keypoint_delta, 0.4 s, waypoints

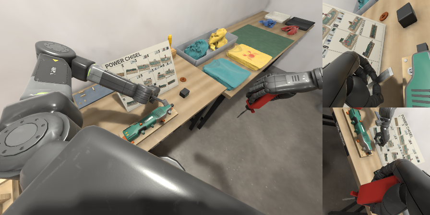R 372 338 250, 3 98 18, -96 -2 27, 34, tips 5 20 124, 22 66 126, 5 71 127, -13 60 122, -28 61 108. L -42 548 410, -9 99 11, -40 7 -91, 0, tips 17 -36 106, 19 -54 108, 7 -45 62, -10 -43 56, -22 -42 50. Base. Head 26 57. Camera 611, 0 84 54, 100 0 0

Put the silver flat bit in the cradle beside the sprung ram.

R457635529486502482513504474t509541486i498478492m501484494r501497499 L600499539479498480461497492t501494497i501505497m500500500r500500501l500500500 B500500500
